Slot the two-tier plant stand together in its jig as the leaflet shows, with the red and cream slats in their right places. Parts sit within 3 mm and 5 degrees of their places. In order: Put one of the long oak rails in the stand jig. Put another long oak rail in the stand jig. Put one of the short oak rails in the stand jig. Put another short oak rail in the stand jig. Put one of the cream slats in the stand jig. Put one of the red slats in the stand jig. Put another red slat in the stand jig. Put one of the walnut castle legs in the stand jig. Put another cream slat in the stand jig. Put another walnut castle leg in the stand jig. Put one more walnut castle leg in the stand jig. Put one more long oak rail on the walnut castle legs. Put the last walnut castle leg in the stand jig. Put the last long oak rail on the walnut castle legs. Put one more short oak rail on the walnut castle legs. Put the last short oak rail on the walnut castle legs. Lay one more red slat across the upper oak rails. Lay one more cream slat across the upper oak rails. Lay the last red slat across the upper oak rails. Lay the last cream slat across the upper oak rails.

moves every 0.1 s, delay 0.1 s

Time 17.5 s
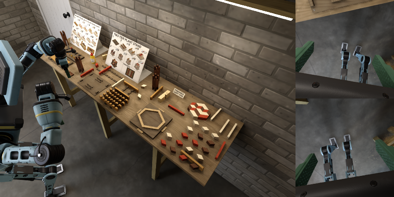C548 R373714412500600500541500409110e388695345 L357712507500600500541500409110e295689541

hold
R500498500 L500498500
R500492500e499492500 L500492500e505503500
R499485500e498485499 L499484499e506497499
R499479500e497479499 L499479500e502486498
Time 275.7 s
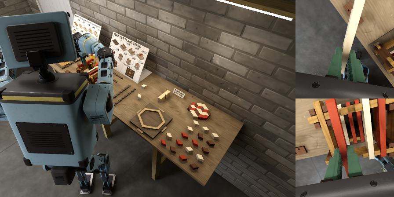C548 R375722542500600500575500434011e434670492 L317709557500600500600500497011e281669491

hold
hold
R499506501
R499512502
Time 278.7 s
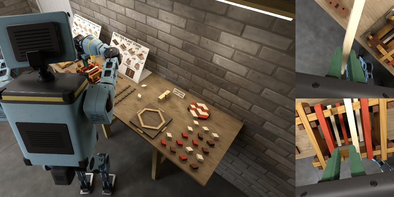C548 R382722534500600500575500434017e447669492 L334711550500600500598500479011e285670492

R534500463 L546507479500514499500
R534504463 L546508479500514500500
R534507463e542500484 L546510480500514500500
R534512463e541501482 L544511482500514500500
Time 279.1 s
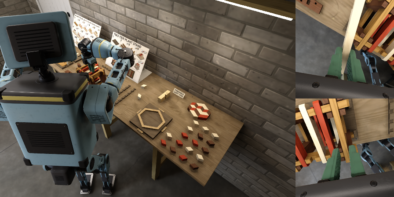C548 R397721519499600501575501434017e468668487 L354714542500600500591500459011e294672495

R533515464 L540512485500513499500
R529518468 L535513488500512499500
R525519473 L530513491500510500500
R519520477 L521515494500508500500
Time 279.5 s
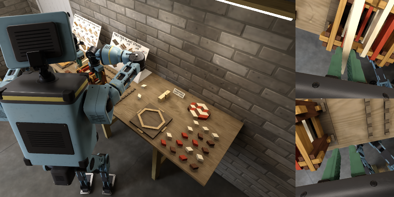C548 R411727504499600501575501434017e484670479 L371719535501600500581500442011e304674497

R514517483 L513515496500506500500
R507510491 L506509498
R502504497
hold
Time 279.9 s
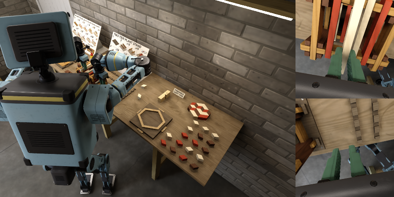C548 R417733497499600500575500434017e491673474 L378725533500600500576500435011e310677498

hold
L500505504500501500500
L500509507
L500512505
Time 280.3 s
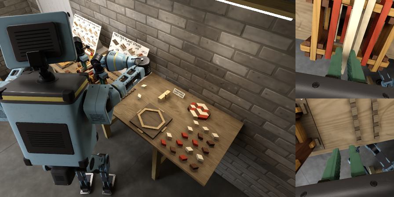C548 R417734496500600500575500434017e491673474 L378725534500600500575500434011e310677498

L500511502
L500507500
hold
hold
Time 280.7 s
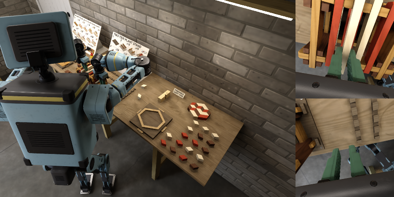C548 R417734496500600500575500434017e491674474 L378729535500600500575500434011e310680498

L500502501
L500504501
L500507501
L500508501
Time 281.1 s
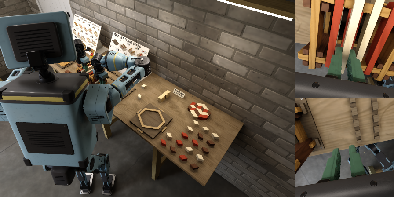C548 R417734496500600500575500434017e491674474 L378730535500600500575500434011e310680498

L500512501
L501515502
L500515502
hold
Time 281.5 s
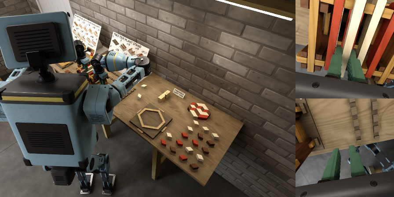C548 R417734496500600500575500434017e491674474 L378733535500600501575500434012e310681498

hold
hold
L501502501
L501498501
L501497501
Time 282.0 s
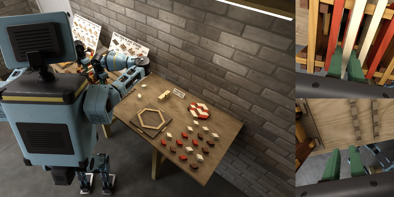C548 R417734496500600500575500434017e491674474 L378733535500600500575500434011e311681498

L500497500
hold
hold
L501500500
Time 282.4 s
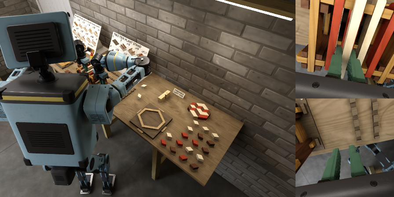C548 R417733496500600500575500434017e491673474 L378732535500600500575500434011e311681498

L502501499
hold
hold
L501500500
hold
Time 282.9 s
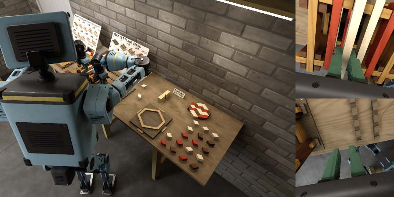C548 R417734496500600500575500434017e491673474 L378732535500600500575500434011e311681498

hold
hold
L499500500
L499501500
L499501500
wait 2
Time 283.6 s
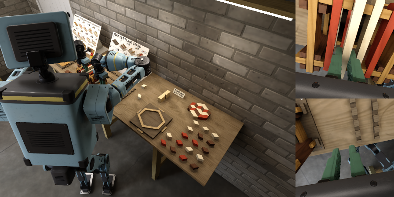C548 R417734496500600500575500434017e491674474 L378732535500600500575500434011e311681498

L499501500
L499501499
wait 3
L500502500
L500505500
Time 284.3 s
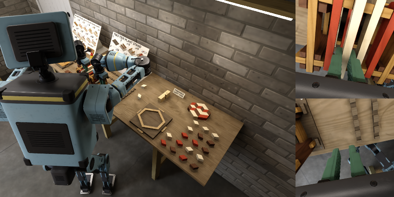C548 R417734496500600500575500434017e491674474 L378732535500600500575500434011e310681498

L500506500
L500506500
hold
hold
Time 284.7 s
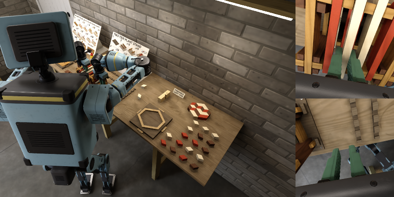C548 R417734496500600500575500434017e491674474 L378735535500600500575500434011e310682498

hold
L500500500500500500514
L500501500500500500506
hold
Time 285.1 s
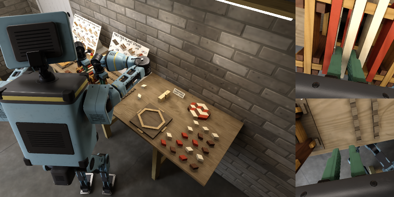C548 R417734496500600500575500434017e491674474 L378735535500600500575500434020e310682498

L500501500
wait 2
L500498500
L500494500
L500493500
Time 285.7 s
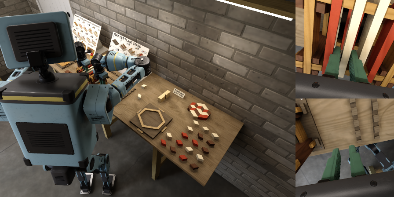C548 R417734496500600500575500434017e491674474 L378735535500600500575500434017e310683498

hold
hold
hold
L500488500
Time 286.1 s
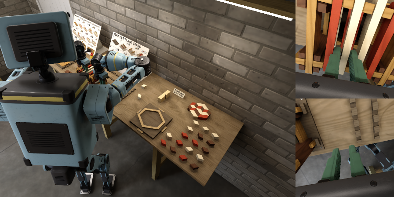C548 R417734496500600500575500434017e491674474 L378733535500600500575500434017e310682498

L498476499
L490466497
L480463494
L472462491
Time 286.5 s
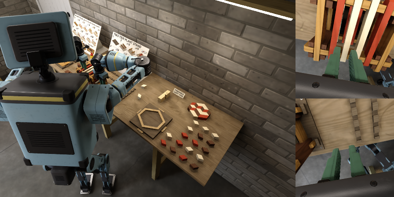C548 R417734496500600500575500434017e491674474 L375722534500600500575500434017e309677498

L467467488e467481493
L465471488
L466474488
L470480490
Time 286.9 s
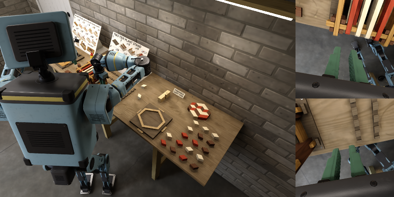C548 R417734496500600500575500434017e491673474 L361708529501600501575500434017e295669495

L475484492
L485491496
L495497499
hold
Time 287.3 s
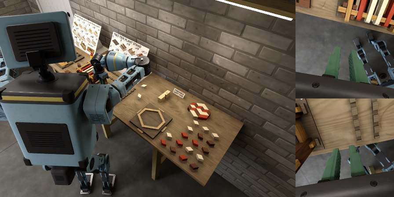C548 R417734496500600500575500434017e491673474 L353703526500600500575500434017e286667492

hold
hold
hold
hold
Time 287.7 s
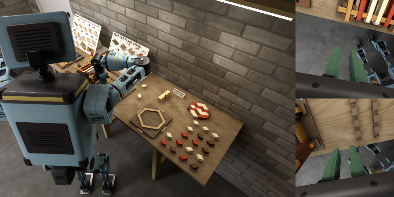C548 R417734496500600500575500434017e491673474 L353703526500600500575500434017e286667492

hold
hold
hold
hold
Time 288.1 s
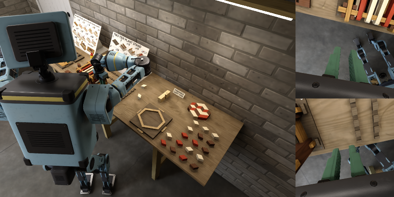C548 R417734496500600500575500434017e491673474 L353703526500600500575500434017e286667492

hold
hold
hold
hold
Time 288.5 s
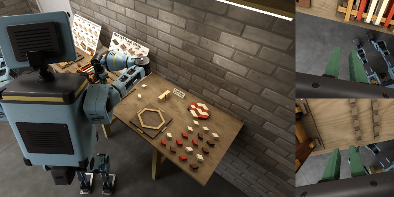C548 R417734496500600500575500434017e491673474 L353703526500600500575500434017e286667492

done
